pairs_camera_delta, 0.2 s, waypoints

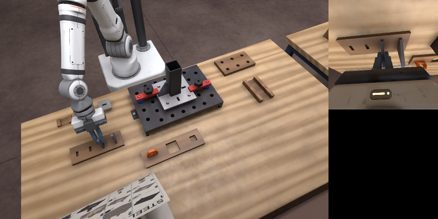R -250 118 762, 20 82 53, 92 -34 17, 8. Base. Camera 1522, -5 -55 -83

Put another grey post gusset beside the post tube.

position x=-1 y=-16 z=-24 rotation rx=-0.2 ry=-2.2 rz=-3.3 grip=-7 | base forward=+0 left=+0 turn_left=+0.0
